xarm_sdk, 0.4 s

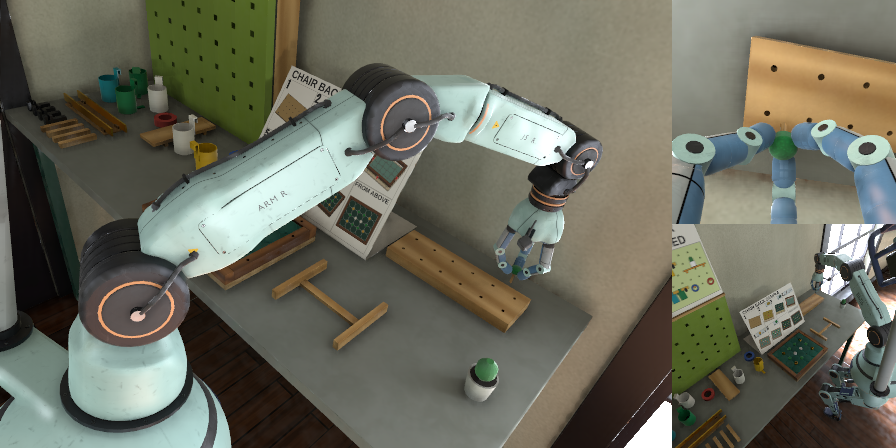R 495 -394 101, 0 -1 -100, 54 84 0, 15, tips 0 -16 146, 13 7 146, -14 8 147. Base. Camera -320 -393 678, 73 35 -59, 50 -86 12
arm.set_servo_cartesian([495.4, -393.8, 101.4, -179.8, 0.4, 147.6])
arm.set_gripper_position(90)
arm.move_thumb(0.0, -15.9, 146.1)
arm.move_index(13.1, 7.2, 146.1)
arm.move_middle(-13.7, 7.8, 146.5)
base.move(0.0, 0.0, 0.0)

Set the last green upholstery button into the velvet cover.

arm.set_servo_cartesian([463.6, -304.9, 105.7, -180.1, -0.2, 148.3])
arm.set_gripper_position(0)
arm.move_thumb(0.0, -4.5, 140.6)
arm.move_index(-1.4, -0.3, 138.1)
arm.move_middle(1.8, -0.7, 137.5)
base.move(-0.1, 0.0, 0.0)
